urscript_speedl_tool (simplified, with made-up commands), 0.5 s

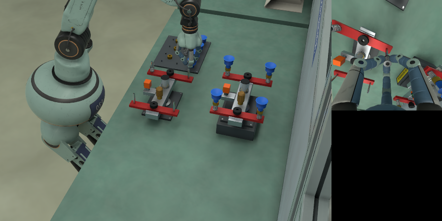R 82 1078 1492, 0 100 0, 92 -1 -39, 11, tips 0 -13 145, 13 8 146, -11 6 146. Base. Camera 1230, -1 66 75, 100 1 0

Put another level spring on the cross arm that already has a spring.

speedl(in_tool([-0.002, -0.002, 0.016, 0.00, 0.00, 0.00]), a=5)
rq_move(255)
set_thumb([0.000, 0.000, 0.000])
set_index([0.000, 0.000, 0.000])
set_middle([0.000, 0.000, 0.000])
set_base([0.000, 0.000, 0.000])
